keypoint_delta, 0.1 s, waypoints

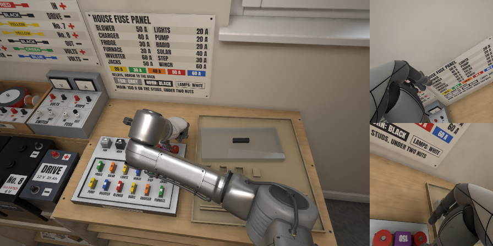R -55 616 441, -1 100 0, 59 0 81, 21, tips 14 25 134, 17 77 135, 7 48 73, -11 43 67. L -247 92 437, 0 100 0, -2 0 -100, 104, tips 9 10 133, 25 -112 135, 7 -113 135, -11 -113 131. Base. Camera 711, -2 76 65, 100 3 0

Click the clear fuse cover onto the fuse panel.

R500495500499501496503501504t500500500i500501500m500499507r500500504 L500500500 B500501500
